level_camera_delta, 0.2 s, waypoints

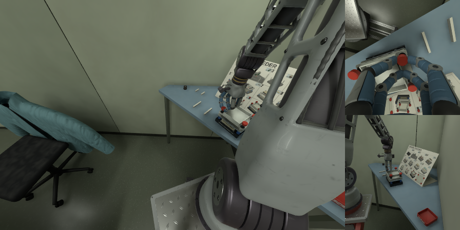R 290 416 453, 0 100 0, -28 0 96, 17, tips 18 -16 146, 18 17 146, -18 6 145, -18 -3 146. Base. Camera 527, 0 73 69, 100 0 0

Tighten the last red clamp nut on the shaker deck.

R501498492500556500485t500523489i500468484m500470481r500531478 B500500500
